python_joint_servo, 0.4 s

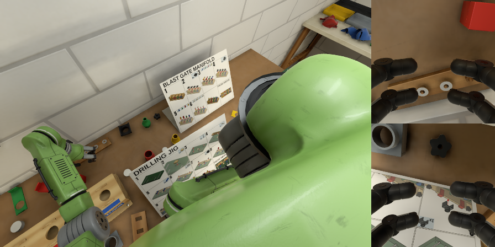R joints -75 -56 39 127 126 140 99, 119 -58 115, 0 0 -100, -21 98 0, 33, tips 19 -24 131, 18 25 131, -18 24 131, -18 -24 131. L joints -2 7 27 74 134 131 25, 545 178 88, 7 -3 -100, 34 94 0, 32, tips 18 24 131, 18 -24 130, -18 -24 131, -18 24 130. Torso joints 839. Base. Camera 85 -42 810, 40 -31 -86, -61 -79 0
right.servo_j([-1.310, -0.978, 0.673, 2.209, 2.193, 2.451, 1.726])
right.gripper.move(0.033)
right.move_thumb(0.019, -0.024, 0.131)
right.move_index(0.018, 0.025, 0.131)
right.move_middle(-0.018, 0.024, 0.131)
right.move_ring(-0.018, -0.024, 0.131)
left.servo_j([-0.027, 0.124, 0.467, 1.295, 2.343, 2.278, 0.434])
left.gripper.move(0.032)
left.move_thumb(0.018, 0.024, 0.131)
left.move_index(0.018, -0.024, 0.130)
left.move_middle(-0.018, -0.024, 0.131)
left.move_ring(-0.018, 0.024, 0.130)
torso.move(0.839)
base.move(0.000, 0.000, 0.000)

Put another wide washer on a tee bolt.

right.servo_j([-1.315, -0.978, 0.672, 2.211, 2.193, 2.452, 1.730])
right.move_middle(-0.018, 0.025, 0.131)
left.servo_j([-0.024, 0.426, 0.270, 1.047, 2.532, 1.977, 0.605])
left.move_thumb(0.018, 0.024, 0.130)
left.move_index(0.018, -0.023, 0.130)
left.move_middle(-0.018, -0.023, 0.131)
